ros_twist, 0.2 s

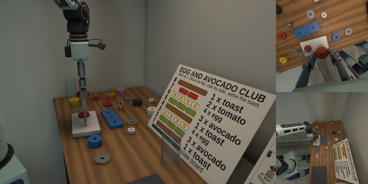R 415 196 188, -1 0 -100, -49 -87 0, 50. Base. Camera 9 -483 452, 68 65 -34, 69 -73 1

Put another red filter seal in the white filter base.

twist: {linear: {x: -0.002, y: 0.000, z: -0.093}, angular: {x: 0.00, y: 0.00, z: 0.00}}
gripper: {position: 0.038}
cmd_vel: {linear: {x: 0.000, y: 0.000}, angular: {z: 0.00}}
